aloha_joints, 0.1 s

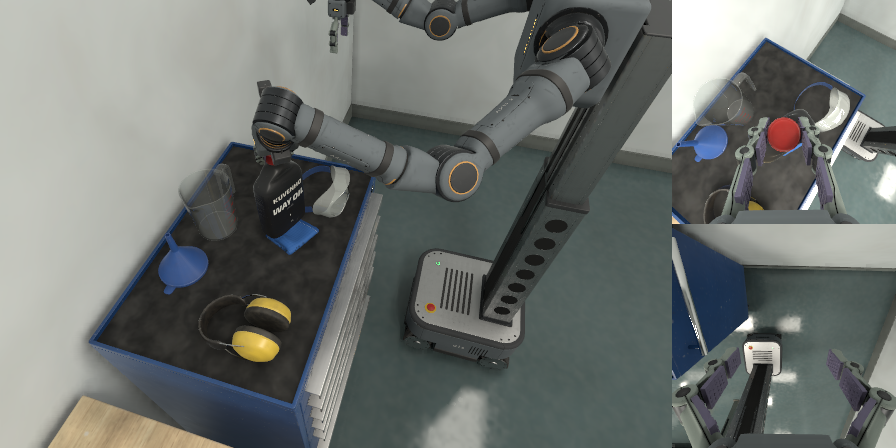R joints 56 0 60 0 -116 0, 642 -215 1141, 0 0 -100, 0 -100 0, 106. L joints 45 46 70 69 -104 -58, 595 424 1223, 33 -47 -82, -82 -58 0, 37. Torso joints 878. Camera 284 1013 1789, 18 -61 -77, -96 -29 0
[0.790, 0.796, 1.220, 1.211, -1.820, -1.014, 0.35, 0.973, 0.001, 1.050, 0.002, -2.021, 0.001, 1.00, 0.878]

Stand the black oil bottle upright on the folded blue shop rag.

[0.781, 0.804, 1.231, 1.222, -1.817, -1.009, 0.01, 0.970, 0.003, 1.056, 0.003, -2.023, 0.000, 1.00, 0.878]
